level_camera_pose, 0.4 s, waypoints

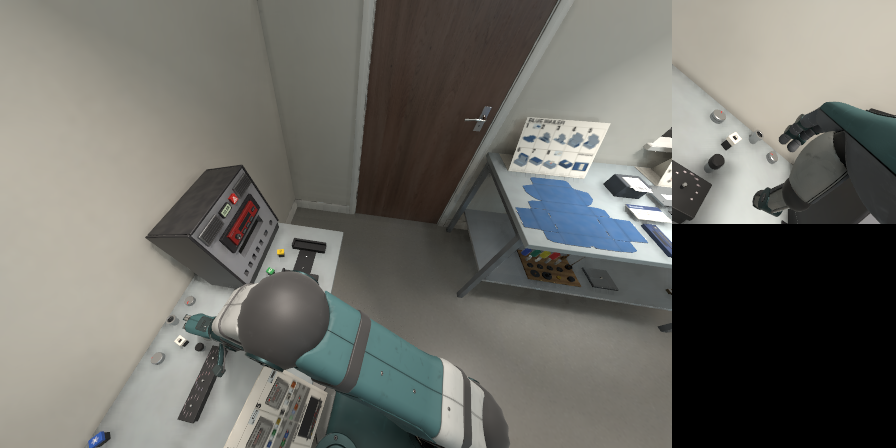R -393 726 186, -29 95 15, -91 -32 26, 64, tips 15 8 125, 21 87 125, 4 86 125. Base. Head 16 50. Camera 894, 0 77 64, 100 0 0
R402681296471595515409468526064t500500500i500500500m500500500 B500500500 E500500

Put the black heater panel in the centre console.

R396706267495600501401495515064t500501500i500501500m500499500
